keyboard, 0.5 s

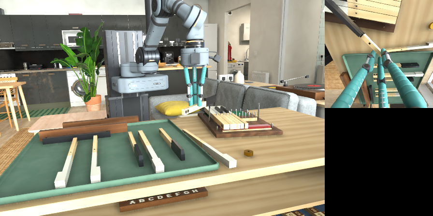R 116 176 888, 0 100 0, 81 0 -58, 20. Base. Camera 303, -1 21 98, 100 4 0

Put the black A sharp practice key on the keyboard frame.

> d86 r1 w29 q20 x9
